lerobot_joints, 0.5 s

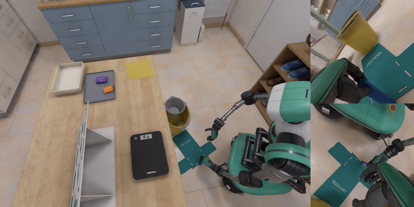R joints 66 24 -76 95 45 -73 -91, 488 -8 369, 56 -7 -83, -74 41 -53, 50, tips 15 14 124, 21 79 126, 4 79 126, -12 80 122, -27 82 110. L joints 36 17 -69 34 -124 -36 157, 422 153 121, 36 -3 -93, -79 52 -32, 10, tips 15 -33 124, 21 -58 126, 4 -58 126, -13 -50 122, -27 -53 109. Torso joints 6. Base. Camera 638 661 1657, 27 -48 -83, -88 -47 -2
{"right_j1.pos": 66.4, "right_j2.pos": 24.1, "right_j3.pos": -75.9, "right_j4.pos": 95.0, "right_j5.pos": 44.8, "right_j6.pos": -73.5, "right_j7.pos": -91.1, "right_grip.pos": 53, "right_thumb_x.pos": 14.6, "right_thumb_y.pos": 13.9, "right_thumb_z.pos": 124.3, "right_index_x.pos": 20.8, "right_index_y.pos": 79.3, "right_index_z.pos": 125.7, "right_middle_x.pos": 3.9, "right_middle_y.pos": 79.4, "right_middle_z.pos": 125.5, "right_ring_x.pos": -12.5, "right_ring_y.pos": 79.7, "right_ring_z.pos": 121.9, "right_little_x.pos": -27.4, "right_little_y.pos": 82.3, "right_little_z.pos": 109.6, "left_j1.pos": 36.1, "left_j2.pos": 17.1, "left_j3.pos": -68.8, "left_j4.pos": 33.7, "left_j5.pos": -124.3, "left_j6.pos": -35.5, "left_j7.pos": 157.1, "left_grip.pos": 10, "left_thumb_x.pos": 14.8, "left_thumb_y.pos": -33.2, "left_thumb_z.pos": 124.3, "left_index_x.pos": 20.9, "left_index_y.pos": -57.6, "left_index_z.pos": 125.9, "left_middle_x.pos": 3.6, "left_middle_y.pos": -57.9, "left_middle_z.pos": 126.0, "left_ring_x.pos": -12.5, "left_ring_y.pos": -50.5, "left_ring_z.pos": 121.7, "left_little_x.pos": -27.2, "left_little_y.pos": -52.6, "left_little_z.pos": 109.2, "t1.pos": 5.6, "forward.pos": 0.0, "left.pos": 0.0, "turn_left.pos": 0.0}

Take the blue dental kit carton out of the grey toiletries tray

{"right_j1.pos": 66.4, "right_j2.pos": 24.1, "right_j3.pos": -75.9, "right_j4.pos": 95.0, "right_j5.pos": 44.8, "right_j6.pos": -73.5, "right_j7.pos": -91.1, "right_grip.pos": 53, "right_thumb_x.pos": 14.6, "right_thumb_y.pos": 13.8, "right_thumb_z.pos": 124.3, "right_index_x.pos": 20.7, "right_index_y.pos": 79.4, "right_index_z.pos": 125.7, "right_middle_x.pos": 3.9, "right_middle_y.pos": 79.4, "right_middle_z.pos": 125.5, "right_ring_x.pos": -12.5, "right_ring_y.pos": 79.9, "right_ring_z.pos": 121.9, "right_little_x.pos": -27.0, "right_little_y.pos": 81.5, "right_little_z.pos": 109.5, "left_j1.pos": 36.2, "left_j2.pos": 16.8, "left_j3.pos": -68.9, "left_j4.pos": 33.3, "left_j5.pos": -124.4, "left_j6.pos": -35.9, "left_j7.pos": 157.3, "left_grip.pos": 0, "left_thumb_x.pos": 17.1, "left_thumb_y.pos": -45.9, "left_thumb_z.pos": 120.7, "left_index_x.pos": 20.9, "left_index_y.pos": -48.6, "left_index_z.pos": 122.9, "left_middle_x.pos": 4.2, "left_middle_y.pos": -50.4, "left_middle_z.pos": 122.9, "left_ring_x.pos": -12.5, "left_ring_y.pos": -50.4, "left_ring_z.pos": 121.7, "left_little_x.pos": -27.1, "left_little_y.pos": -52.6, "left_little_z.pos": 109.2, "t1.pos": 5.7, "forward.pos": 0.0, "left.pos": 0.0, "turn_left.pos": 0.0}
